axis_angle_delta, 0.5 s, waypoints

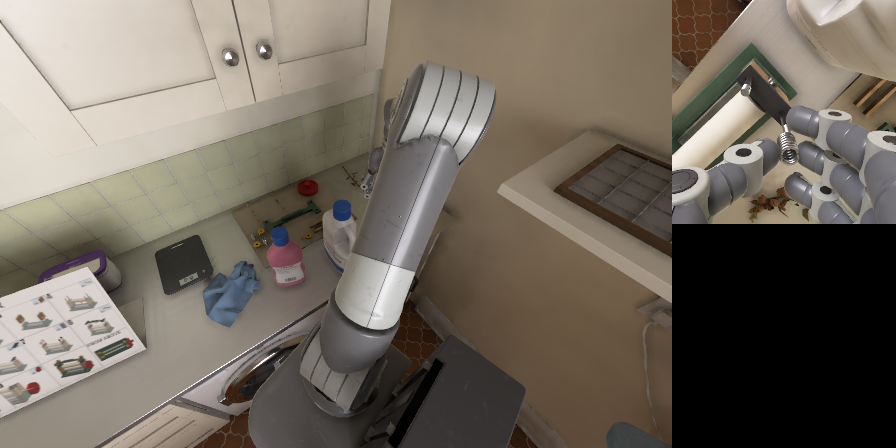R 324 -496 254, 9 5 -99, 89 45 10, 11, tips 0 -15 175, 30 11 177, 0 19 179, -30 12 177. Base. Head -49 49. Camera -9 98 861, 43 -49 -76, -75 -66 0

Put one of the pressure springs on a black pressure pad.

position: 0.2 0.2 -0.5; rotation: -0.40 0.28 0.87 0.3; gripper: 0.0; thumb: 0.0 0.1 0.0; index: 0.0 0.2 0.0; middle: 0.0 -0.6 -0.2; ring: 0.0 0.2 0.0
base: 0.0 0.0 0.1
head: 0.1 0.0
